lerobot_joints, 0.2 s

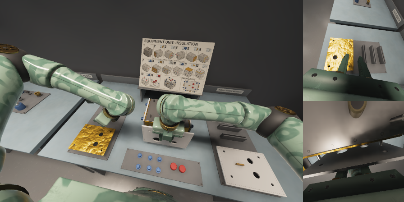R joints 77 16 -87 115 115 -118 -42, 332 -13 137, -1 -1 -100, 0 -100 1, 31. L joints 106 38 -123 129 127 -140 44, 364 300 176, 12 70 -71, 98 -17 0, 28. Torso joints 391. Base. Camera 129 15 574, 69 12 -71, 18 -98 0
{"right_j1.pos": 77.4, "right_j2.pos": 15.9, "right_j3.pos": -86.6, "right_j4.pos": 114.9, "right_j5.pos": 114.7, "right_j6.pos": -118.4, "right_j7.pos": -42.2, "right_grip.pos": 28, "left_j1.pos": 106.4, "left_j2.pos": 37.6, "left_j3.pos": -122.8, "left_j4.pos": 128.5, "left_j5.pos": 127.3, "left_j6.pos": -139.5, "left_j7.pos": 44.4, "left_grip.pos": 25, "t1.pos": 391.2, "forward.pos": 0.0, "left.pos": 0.0, "turn_left.pos": 0.0}

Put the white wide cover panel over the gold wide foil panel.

{"right_j1.pos": 76.0, "right_j2.pos": 15.1, "right_j3.pos": -86.8, "right_j4.pos": 113.8, "right_j5.pos": 112.5, "right_j6.pos": -117.9, "right_j7.pos": -42.9, "right_grip.pos": 0, "left_j1.pos": 106.3, "left_j2.pos": 37.6, "left_j3.pos": -122.8, "left_j4.pos": 128.5, "left_j5.pos": 127.3, "left_j6.pos": -139.5, "left_j7.pos": 44.4, "left_grip.pos": 25, "t1.pos": 391.3, "forward.pos": 0.0, "left.pos": 0.0, "turn_left.pos": 0.0}
